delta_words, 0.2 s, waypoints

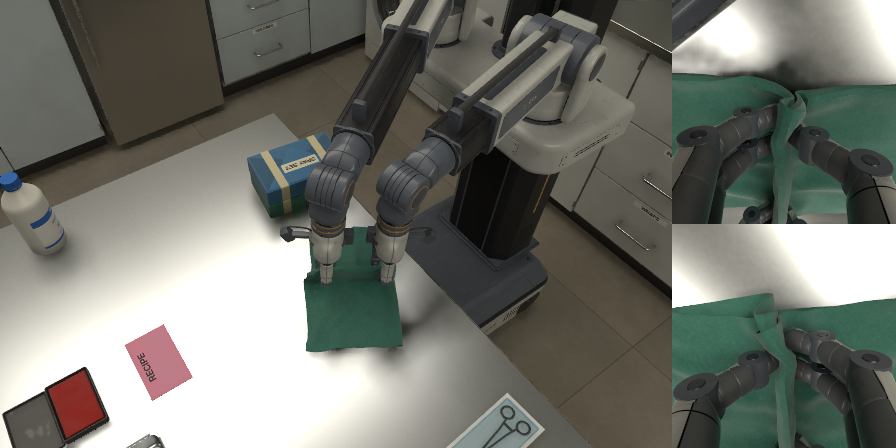R -24 897 620, -5 100 2, -1 -2 100, 0, tips 0 -7 143, 12 8 145, -12 8 144. L 84 897 621, -8 100 2, 1 2 -100, 0, tips 0 7 143, 12 -7 145, -12 -8 145. Camera 1810, 0 77 64, 100 0 0

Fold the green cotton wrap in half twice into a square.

R up 5t500507497i500495498m500495498 L right 1 up 5t500492497i500506498m500507497
